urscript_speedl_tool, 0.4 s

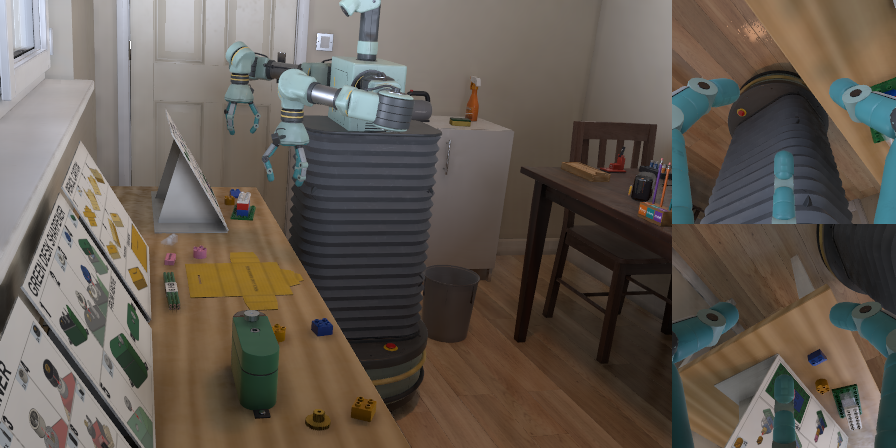R -297 412 2387, 1 100 0, 68 0 -73, 76, tips 0 -46 147, 40 23 147, -40 23 147. L -93 441 1866, 0 100 -1, -99 0 -13, 76, tips 0 46 147, 39 -23 147, -40 -23 146. Base. Camera 598, 2 29 96, 100 -7 0

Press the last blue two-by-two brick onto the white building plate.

speedl(in_tool([-0.001, 0.001, 0.000, 0.01, 0.00, 0.00]), a=5) # right
rq_move(118) # right
set_thumb([0.000, 0.000, 0.000]) # right
set_index([0.000, 0.000, 0.000]) # right
set_middle([0.000, 0.000, 0.000]) # right
speedl(in_tool([0.002, 0.000, 0.001, 0.00, -0.01, 0.00]), a=5) # left
rq_move(118) # left
set_thumb([0.000, 0.000, 0.000]) # left
set_index([0.000, 0.000, 0.000]) # left
set_middle([0.000, 0.000, 0.000]) # left
set_base([-0.002, 0.223, -0.005])
